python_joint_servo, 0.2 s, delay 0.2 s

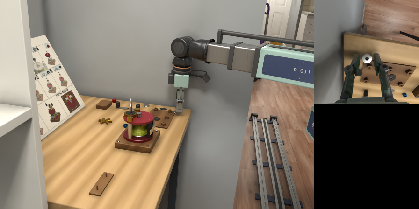R joints 27 91 61 61 0 -91 148, 569 -263 29, 0 0 -100, -8 100 0, 32. Torso joints 620. Base. Camera 557 847 466, 8 -93 -36, -99 -10 4
arm.servo_j([0.471, 1.582, 0.061, 0.061, 0.003, -1.583, 2.588])
arm.gripper.move(0.032)
torso.move(0.620)
base.move(0.000, 0.000, 0.000)

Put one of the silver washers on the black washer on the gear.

arm.servo_j([0.472, 1.557, 0.061, 0.061, 0.003, -1.558, 2.557])
